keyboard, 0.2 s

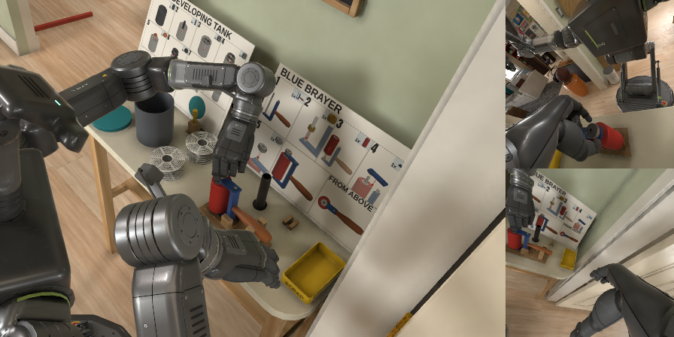R 46 579 326, 0 100 0, 90 0 44, 96, tips 15 -12 123, 21 106 124, 4 106 125, -13 107 122, -28 104 102. L 38 735 685, -1 100 -1, 32 1 95, 22, tips 15 -21 125, 15 -72 125, 6 -44 71, -10 -41 64, -21 -39 58. Base. Camera 887, 11 72 69, 99 -15 0

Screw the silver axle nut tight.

L> d1 w1 q23 x1 middle 0 0 1 ring 0 0 1
